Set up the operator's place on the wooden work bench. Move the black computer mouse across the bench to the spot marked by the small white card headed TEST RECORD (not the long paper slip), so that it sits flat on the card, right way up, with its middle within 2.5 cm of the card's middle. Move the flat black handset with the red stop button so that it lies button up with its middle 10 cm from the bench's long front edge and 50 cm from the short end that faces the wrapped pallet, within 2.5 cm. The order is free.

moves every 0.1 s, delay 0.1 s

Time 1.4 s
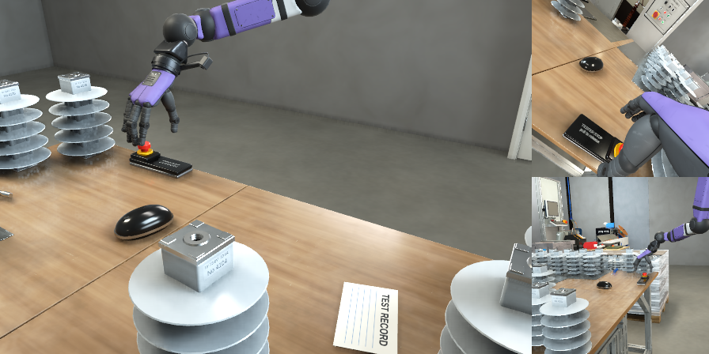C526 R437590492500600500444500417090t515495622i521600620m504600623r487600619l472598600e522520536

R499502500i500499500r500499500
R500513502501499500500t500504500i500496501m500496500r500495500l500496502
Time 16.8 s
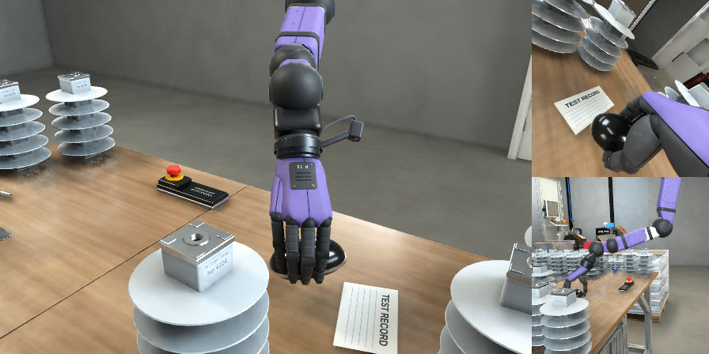C526 R516595378500600500499500400056t516511623i521581623m504583623r487584620l472577607e520522483

R538515475499506500500
R527523483
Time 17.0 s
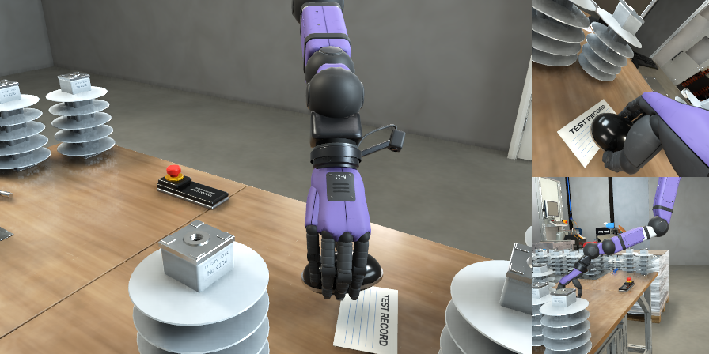C526 R524596373500600501495501400056t516511623i521581623m504583623r487584620l472577607e521521479

R513524492500502500500
R504517496500501500500
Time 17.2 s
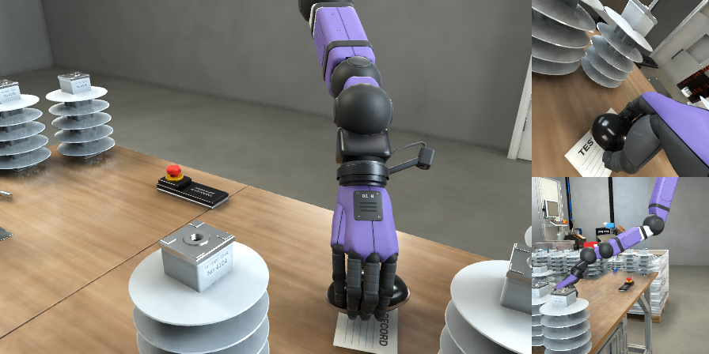C526 R530601369500600500492500400056t516511623i521581623m504583623r487584620l472577607e524519473

R500509500
R500503501
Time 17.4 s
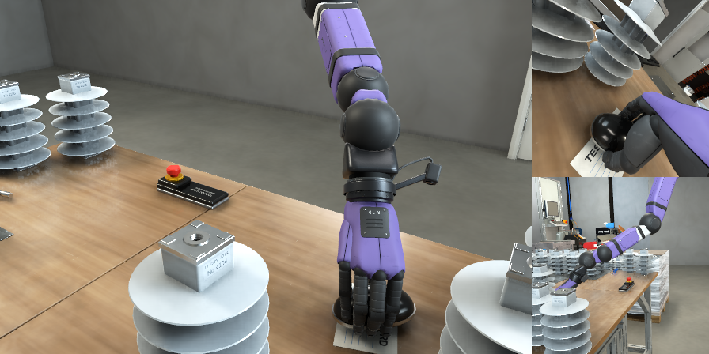C526 R531605368500600500491500400056t516511623i521581623m504583623r487584620l472577607e525517469

hold
hold
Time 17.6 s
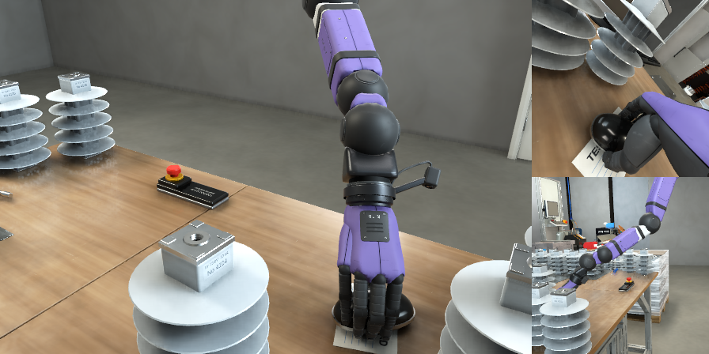C526 R531606368500600500492500400056t516511623i521581623m504583623r487585620l472577607e525517469

Rt499514498i499492500m501494499r500498500
Rt499500500i500499500m500501500r499500500
Rt500499500i500501500m500502500r500502500l500502500
Rt500498500i500503500m500503500r501503500l500503499
Rt500497500i500504500m500503500r501504500l500504499
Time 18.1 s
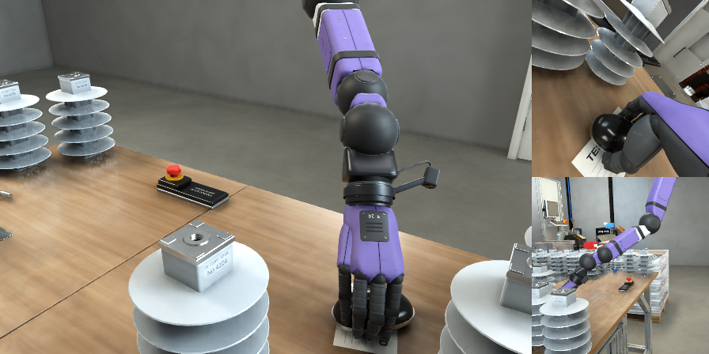C526 R531606368500600500492500400060t515509623i521583623m504585623r487586620l472578607e525517469

Rt500492499i500507499m500507500r500507500l500511497
Rt500484498i500514497m500514499r500514500l500515495
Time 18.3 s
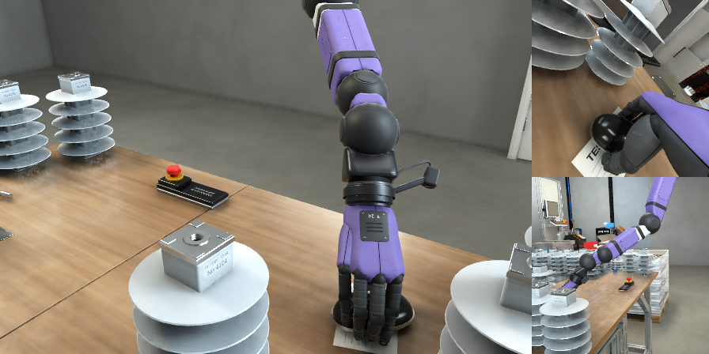C526 R531606368500600500492500400064t515507623i521586623m504587623r488589620l472581607e525517469

Rt500488499r500509500
Rt500494500m500507500r500506499l500508497
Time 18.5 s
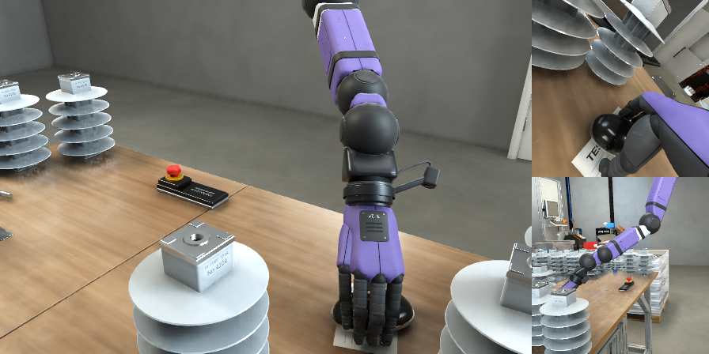C526 R531606368500600500492500400087t515495622i521597621m504598623r487599620l472593603e525517469

Rl499505498
Rt500501500r500501500
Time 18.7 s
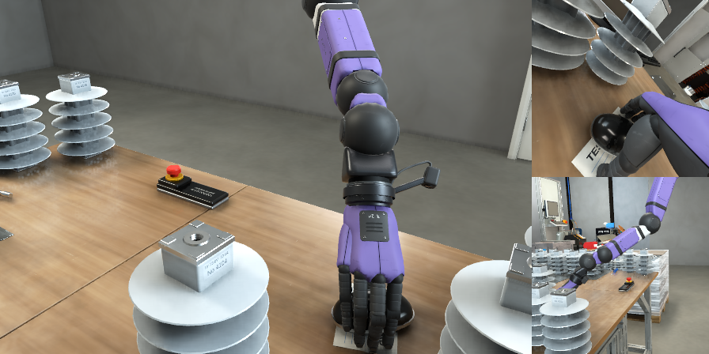C526 R531606368500600500492500400090t515494622i521599620m504600623r487600619l472596601e525517469

Rl500502499
hold
hold
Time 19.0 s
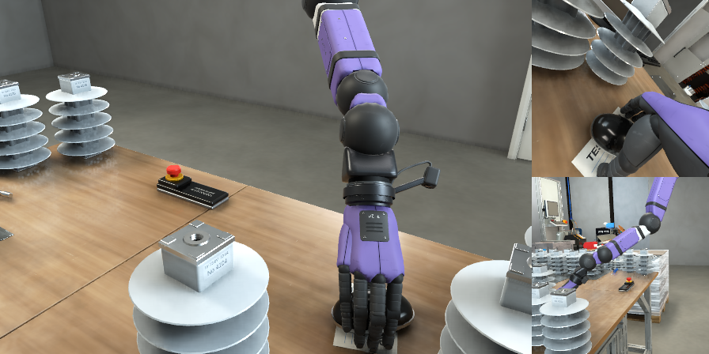C526 R531606368500600500492500400089t515495622i521599620m504600623r487601620l472598600e525517469

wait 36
R500493500
R500479500
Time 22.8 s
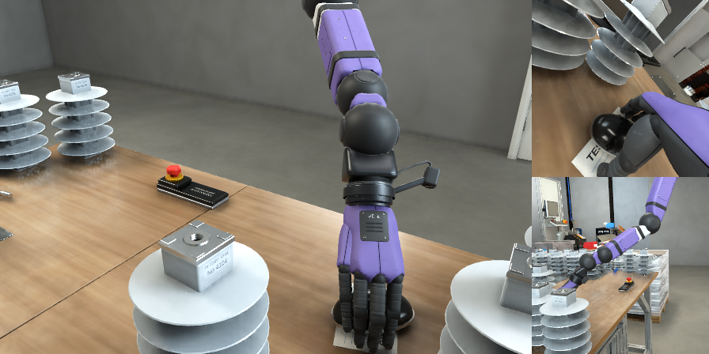C526 R531605368500600500492500400089t515495622i521599620m504600623r487601620l472598600e525518470

R500467501
R501459502
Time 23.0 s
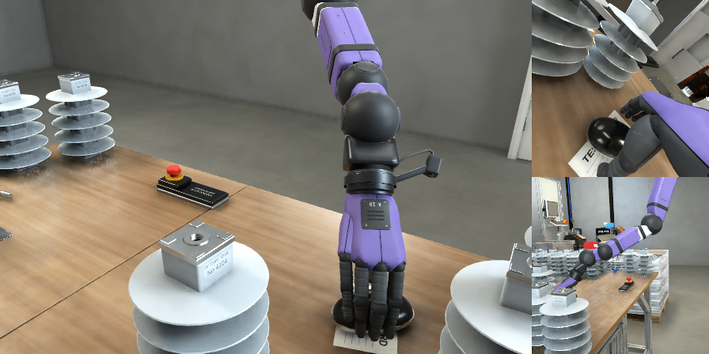C526 R531600368500600500492500400089t515495622i521599620m504600623r487601620l472598600e525518471

R505458506
R510460514
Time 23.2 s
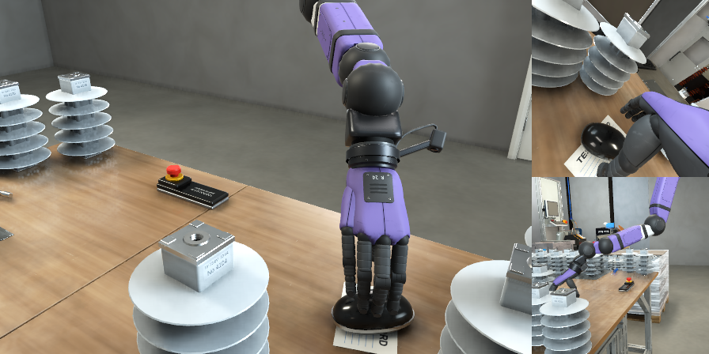C526 R532591368500600500492500400089t515495622i521599620m504600623r487601620l472598600e524520475

R513468520
R514477521
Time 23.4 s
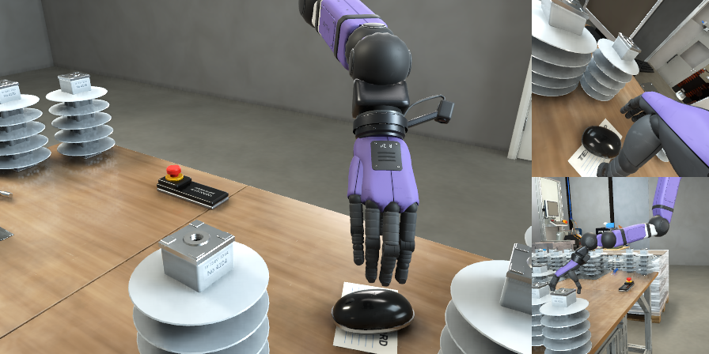C526 R535581373500600500492500400089t515495622i521599620m504600623r487601620l472598600e525521482

R511487515
R505495507
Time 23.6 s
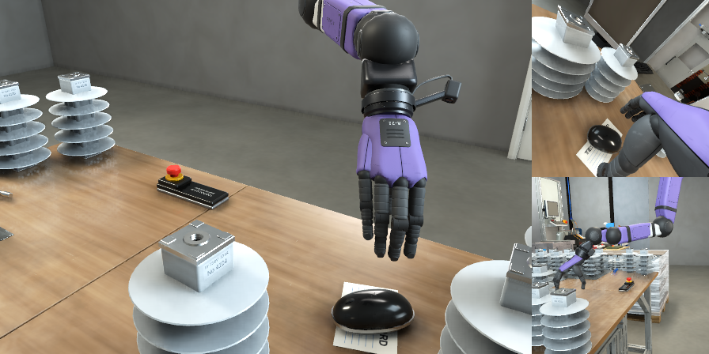C526 R537578376500600500492500400089t515495622i521599620m504600623r487601620l472598600e525522485

hold
hold
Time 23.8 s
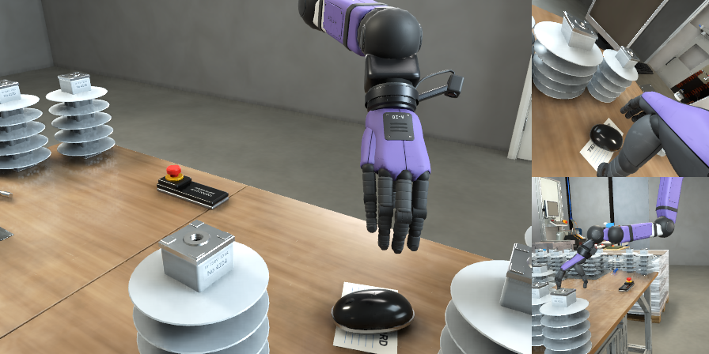C526 R538578377500600500492500400089t515495622i521599620m504600623r487601620l472598600e525522486

hold
hold
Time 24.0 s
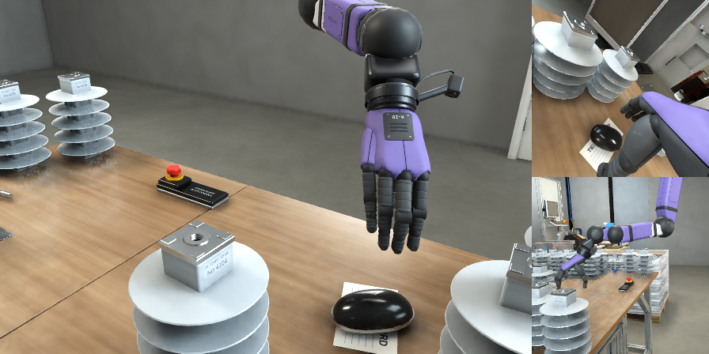C526 R538578377500600500492500400089t515495622i521599620m504600623r487601620l472598600e525522486

hold
hold
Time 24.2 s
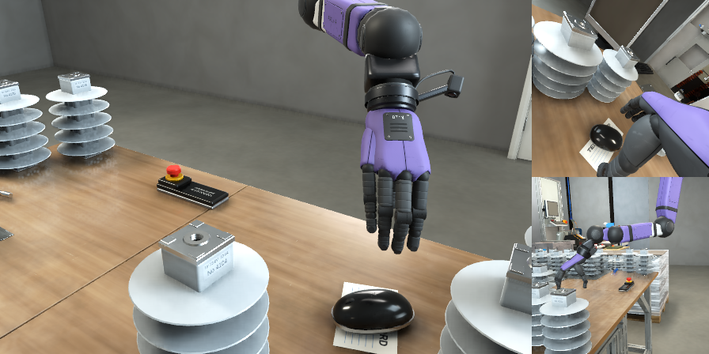C526 R538578377500600500492500400089t515495622i521599620m504600623r487601620l472598600e525522486

hold
hold
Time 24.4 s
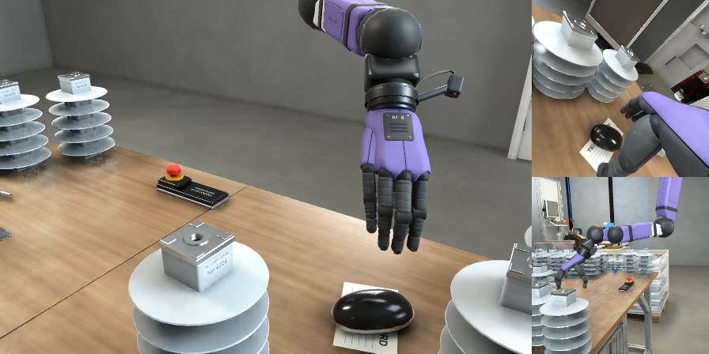C526 R538578377500600500492500400089t515495622i521599620m504600623r487601620l472598600e525522486

hold
hold
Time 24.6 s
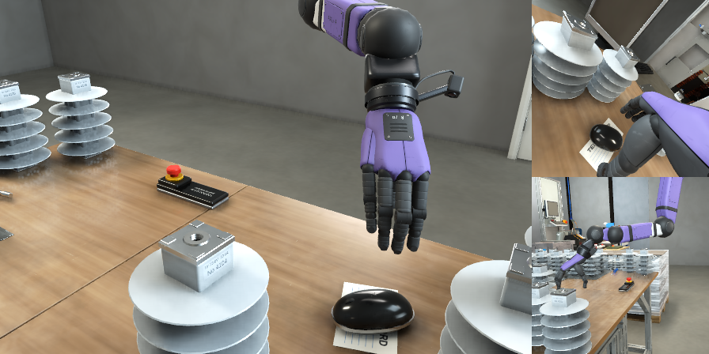C526 R538578377500600500492500400089t515495622i521599620m504600623r487601620l472598600e525522486

done
